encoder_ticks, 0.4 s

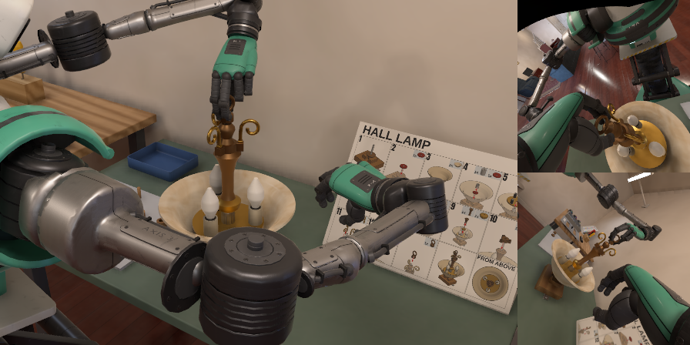R joints 81 83 -81 85 159 -69 -108, 491 -340 992, 34 47 -81, 0 87 50, 28, tips 15 25 124, 24 68 125, 6 69 125, -10 40 66, -21 39 60. L joints 109 -8 -81 31 128 -113 -99, 493 -69 1094, -1 -1 -100, 87 50 -1, 23, tips 16 -27 124, 25 -65 126, 7 -66 125, -10 -43 56, -22 -42 51. Torso joints 238. Base. Camera -200 -813 1504, 64 61 -47, 69 -72 1
2973,2993,1130,3020,3863,1257,814,28,15,25,124,24,68,125,6,69,125,-10,40,66,-21,39,60,3283,1959,1122,2400,3505,767,927,23,16,-27,124,25,-65,126,7,-66,125,-10,-43,56,-22,-42,51,238,0,0,2048

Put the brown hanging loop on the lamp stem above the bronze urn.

2973,2992,1130,3019,3862,1258,815,28,15,25,124,24,67,125,6,69,125,-10,40,66,-21,39,60,3306,1946,1164,2337,3531,759,1018,47,15,-16,124,24,-78,126,7,-77,125,-10,-41,60,-22,-41,55,238,0,0,2048
